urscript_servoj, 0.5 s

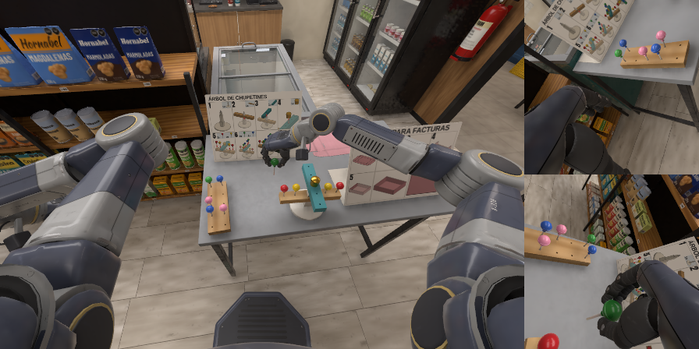R joints 35 80 -89 84 93 -53 -24, 535 -42 1032, 4 2 -100, 37 93 3, 18, tips 15 30 124, 23 62 126, 6 64 125, -10 41 62, -21 40 56. L joints 10 86 98 101 -63 -113 -142, 335 438 1021, -1 0 -100, -84 55 0, 96, tips 15 12 123, 21 -106 124, 4 -106 125, -13 -107 122, -28 -104 102. Torso joints 663. Base. Head 0 52. Camera 110 1 1517, 61 0 -79, 0 -100 0
servoj([0.6073, 1.4044, -1.5493, 1.4621, 1.6290, -0.9293, -0.4218]) # right
rq_move(207) # right
set_thumb([0.015, 0.030, 0.124]) # right
set_index([0.023, 0.062, 0.126]) # right
set_middle([0.006, 0.064, 0.125]) # right
set_ring([-0.010, 0.041, 0.062]) # right
set_little([-0.021, 0.040, 0.056]) # right
servoj([0.1810, 1.4958, 1.7102, 1.7686, -1.0937, -1.9774, -2.4869]) # left
rq_move(0) # left
set_thumb([0.015, 0.012, 0.123]) # left
set_index([0.021, -0.106, 0.124]) # left
set_middle([0.004, -0.106, 0.125]) # left
set_ring([-0.013, -0.107, 0.122]) # left
set_little([-0.028, -0.104, 0.102]) # left
set_torso([0.663])
set_base([0.000, 0.000, 0.0000])
set_head([0.0007, 0.9083])

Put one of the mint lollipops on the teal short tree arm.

servoj([0.7656, 1.3954, -1.4272, 1.2790, 1.8569, -1.1630, -0.9244]) # right
rq_move(218) # right
set_thumb([0.015, 0.033, 0.123]) # right
set_index([0.024, 0.061, 0.125]) # right
set_middle([0.006, 0.063, 0.125]) # right
set_ring([-0.010, 0.041, 0.063]) # right
servoj([0.1808, 1.4943, 1.7120, 1.7684, -1.0918, -1.9754, -2.4875]) # left
set_base([0.000, 0.000, -0.0001])
